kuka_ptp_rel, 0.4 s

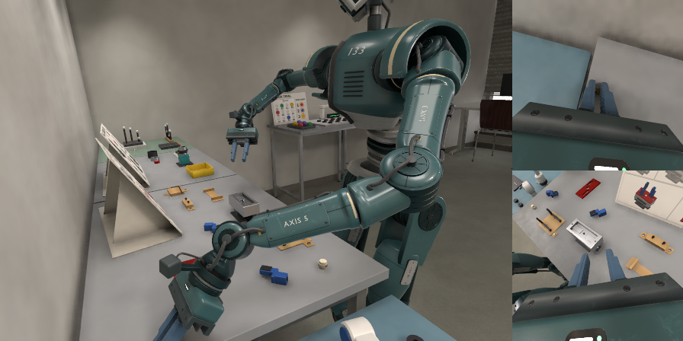R joints 70 87 -95 122 -68 30 -50, 390 -248 161, 35 64 -68, 88 -47 1, 31. L joints 45 37 -57 60 24 -40 -131, 661 366 18, 69 16 -71, 22 -98 -1, 11. Torso joints 473. Base. Camera 584 782 421, -23 -93 -28, -96 26 -7

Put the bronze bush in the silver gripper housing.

R: PTP_REL {A1 -0.01, A2 0.06, A3 -0.01, A4 0.05, A5 0.02, A6 -0.02, A7 -0.04}
L: PTP_REL {A1 0.36, A2 1.39, A3 0.00, A4 3.20, A5 0.89, A6 -2.19, A7 -0.32}
L: GRIP(0.0)
